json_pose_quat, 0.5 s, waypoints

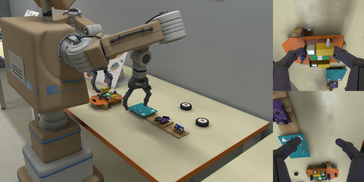R 298 -233 104, 3 14 -99, -98 18 0, 74, tips 0 -46 146, 0 45 147. L 326 88 74, -1 -25 -97, 100 -1 -1, 58, tips 0 38 146, 0 -37 146. Base. Camera -373 -1062 613, 58 72 -38, 78 -63 1
{"right": {"position": [0.298, -0.233, 0.104], "rotation": [0.054, -0.640, 0.765, 0.045], "gripper": 0.074, "thumb": [0.000, -0.046, 0.146], "index": [0.000, 0.045, 0.147]}, "left": {"position": [0.326, 0.088, 0.074], "rotation": [0.089, 0.703, 0.699, -0.093], "gripper": 0.058, "thumb": [0.000, 0.038, 0.146], "index": [0.000, -0.037, 0.146]}, "base": [0.000, 0.000, 0.000]}

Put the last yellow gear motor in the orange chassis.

{"right": {"gripper": 0.076, "thumb": [0.000, -0.047, 0.146]}, "left": {"position": [0.326, 0.090, 0.071], "rotation": [0.093, 0.699, 0.703, -0.092], "gripper": 0.043, "thumb": [0.000, 0.019, 0.142], "index": [0.000, -0.010, 0.140]}}
